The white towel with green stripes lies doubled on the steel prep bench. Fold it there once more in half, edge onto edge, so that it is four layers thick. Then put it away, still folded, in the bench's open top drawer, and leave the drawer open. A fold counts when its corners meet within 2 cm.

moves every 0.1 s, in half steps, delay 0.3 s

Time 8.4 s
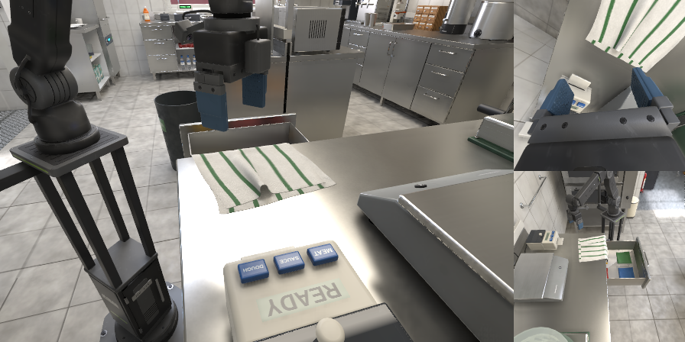C534 R492541344500600500549500587094

hold
R503512505500506500500
R507530514500514500500
R511554528500526500500
R515574537500536500497
R518588544500542500500
R520592544500544500500
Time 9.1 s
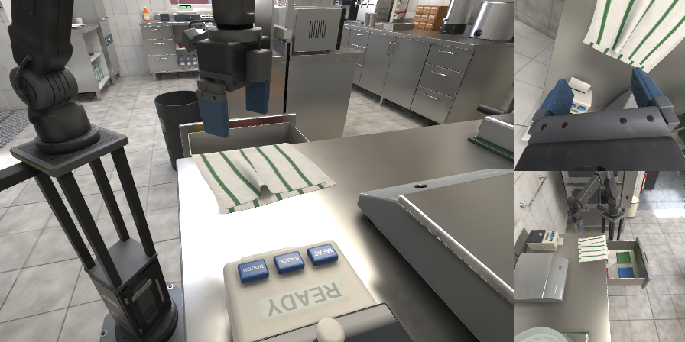C534 R493545346500600500555500583094

R521588547500546500500
R522582551500546500500
R520566551500540498500
R518544544500530498500
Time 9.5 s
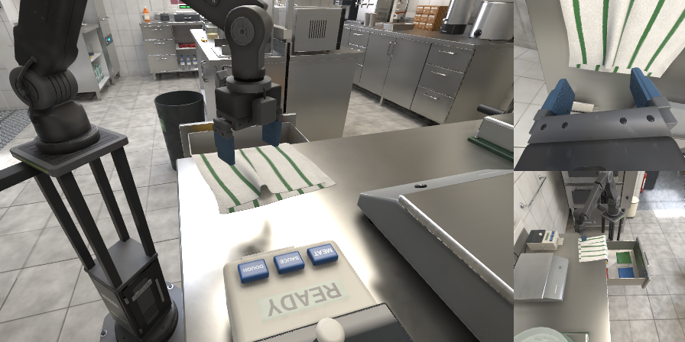C534 R497564355500600500579500562091

R513522528500518500500
R505508512500508500500
hold
hold
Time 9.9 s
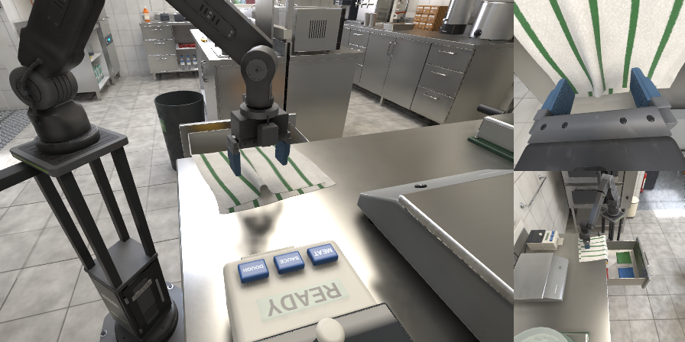C534 R501577365500600500592500539091

hold
R500510498
R502526499502498500500
R502536500
R500534500
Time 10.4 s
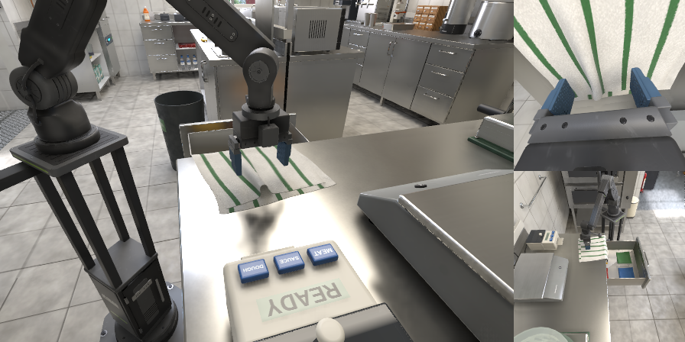C534 R501577366500600500593500537091

R498526500
R500512500
R500504500
R500504500
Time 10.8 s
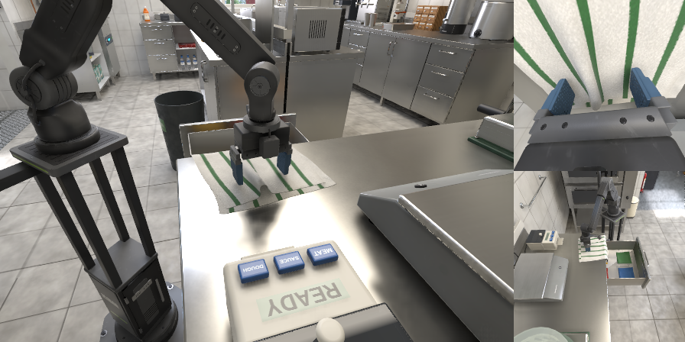C534 R502584366500600501593500538091

R499504489500502500500
R498504475500504500497
R496504460500506500500
R495504449500508500500
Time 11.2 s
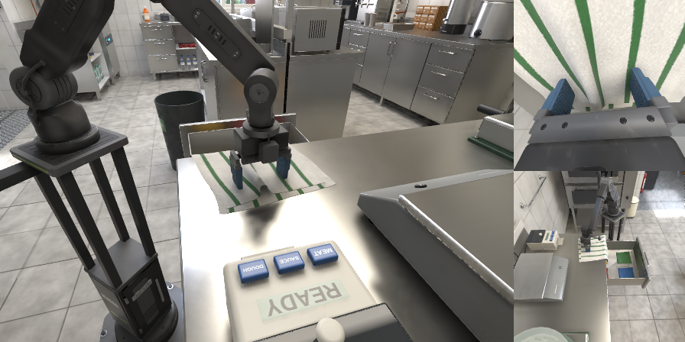C534 R502586366500600501593500538091

R494504443500508500509
R495504441500508500500
R493504447500508500500
R493504455500506500500
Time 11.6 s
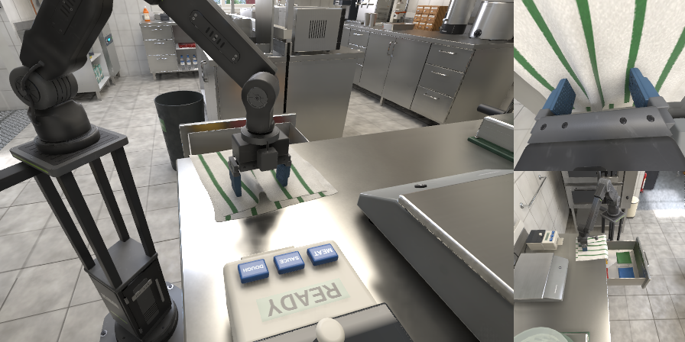C534 R501586358500600501594500533088

R495504470500504500500
hold
R499504496
hold
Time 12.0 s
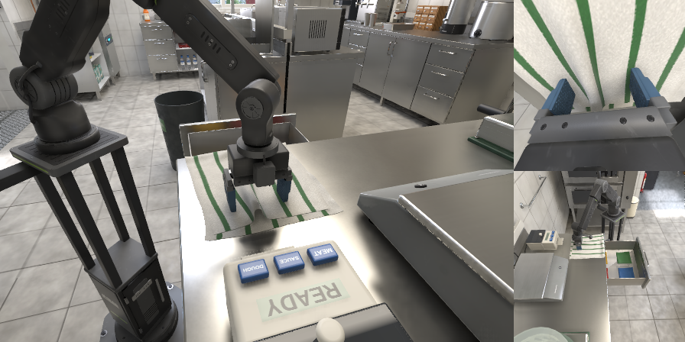C534 R500586347500600501596500528090

hold
hold
R500478500500500500490
R501456504500498500490
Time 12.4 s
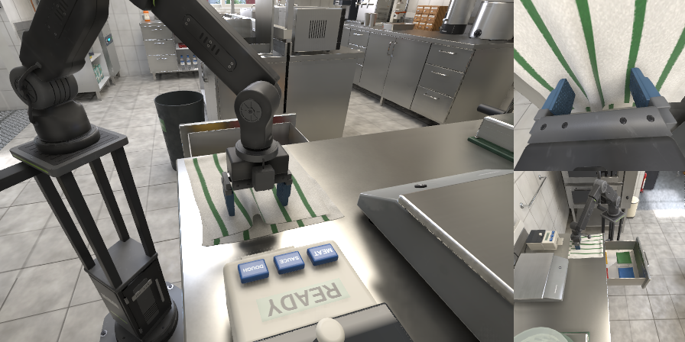C534 R500586345500600501596500528090

R506446518498486500476
R508454533498470500470
R512472549498456501500
R515488562498446501473
R516496566500442502500
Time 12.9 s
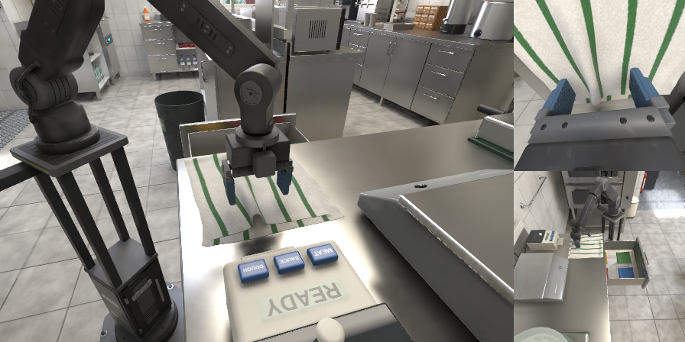C534 R500578347500600500595500532084

R516498566498440501483
R516498566498440501500
R516496566498442501493
R516496566498442501500
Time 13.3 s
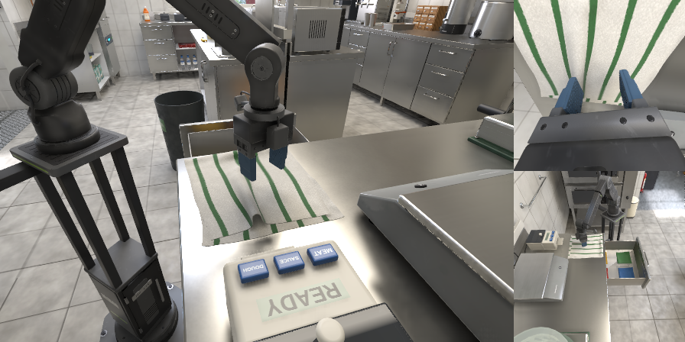C534 R503574357500600498580501560060

R516498566500442502494
R518498565500442502500
R518500567498442500496
R517508569498442500500
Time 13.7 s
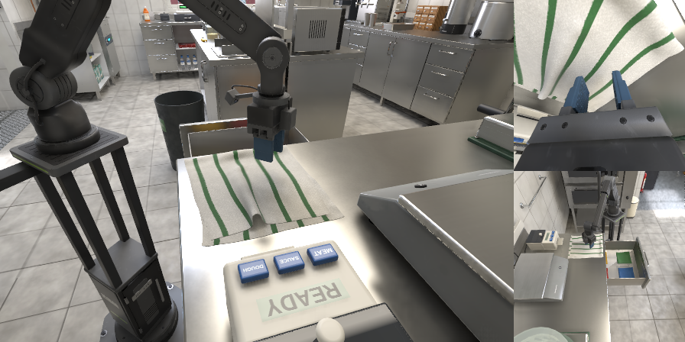C534 R506574374500600496541504591040

R517518570498446501500
R515526562500456502500
R512528549500470500500
R508518527500484500500
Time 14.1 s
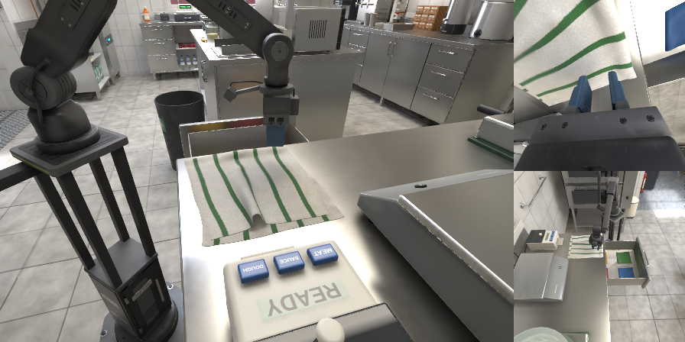C534 R510574388501600495498505600030

hold
hold
R500500500
hold
